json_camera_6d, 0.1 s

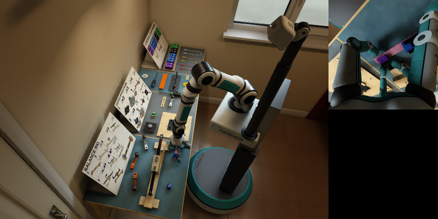R 88 267 1583, -1 65 76, -98 -16 13, 42, tips 0 -29 133, 110 -35 132, 17 24 132, -17 24 133, -111 -36 131. Base. Camera 1378, 1 -65 -76
{"arm": {"position": [0.088, 0.267, 1.583], "rotation": [-0.202, 0.739, -0.642, -0.979, -0.158, 0.126], "gripper": 0.042, "thumb": [0.000, -0.029, 0.133], "index": [0.110, -0.035, 0.132], "middle": [0.017, 0.024, 0.132], "ring": [-0.017, 0.024, 0.133], "little": [-0.111, -0.036, 0.131]}, "base": [0.000, 0.000, 0.000]}

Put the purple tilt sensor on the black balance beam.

{"arm": {"position": [0.088, 0.268, 1.584], "rotation": [-0.201, 0.740, -0.642, -0.980, -0.157, 0.127], "gripper": 0.041, "thumb": [0.000, -0.027, 0.133], "index": [0.113, -0.036, 0.129], "middle": [0.017, 0.023, 0.133], "ring": [-0.016, 0.023, 0.133], "little": [-0.112, -0.036, 0.130]}, "base": [0.000, 0.000, 0.000]}
